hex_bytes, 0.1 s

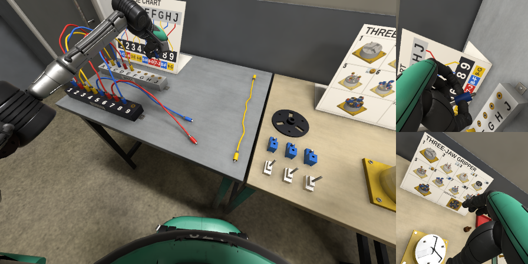R 519 51 127, 0 100 1, 58 -1 82, 96, tips 15 -12 123, 21 106 124, 4 106 125, -13 107 122, -28 104 102. L -171 307 582, -39 88 28, -57 1 -82, 2, tips 17 -34 106, 19 -58 109, 7 -45 62, -10 -43 56, -22 -42 50. Base. Head 5 48. Camera 474, -1 82 58, 100 1 0

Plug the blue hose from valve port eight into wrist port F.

8008008008008008000008008008008008008008008008008008008008008008007228338BB83A6DA84DFFF800800800800800800800800800800800800800800800800800800800800
